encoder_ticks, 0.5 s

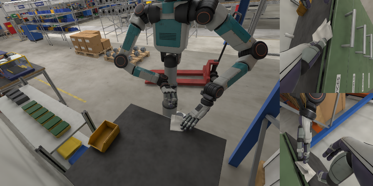R joints 43 17 -120 101 118 68 -81, 310 148 1059, 64 40 -65, 39 57 73, 36, tips 15 22 122, 23 73 123, 6 73 123, -9 31 78, -18 32 70. L joints -24 51 -14 113 30 -40 -16, 317 308 982, 11 28 -95, -74 67 11, 26, tips 55 -104 74, 27 -140 92, 5 -150 97, -18 -142 93, -39 -121 80. Torso joints 713. Camera 873 361 1643, -61 -49 -62, -55 83 -12
2534,2241,687,3202,3390,2825,1131,36,15,22,122,23,73,123,6,73,123,-9,31,78,-18,32,70,1775,2623,1891,3338,2385,1596,1867,26,55,-104,74,27,-140,92,5,-150,97,-18,-142,93,-39,-121,80,713

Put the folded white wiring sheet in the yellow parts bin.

2331,2113,757,2919,3223,2987,1321,36,15,22,122,24,72,123,6,73,122,-9,31,77,-17,33,71,1786,2620,1881,3333,2380,1576,1864,23,56,-104,74,30,-135,97,4,-149,98,-17,-141,92,-39,-121,80,713
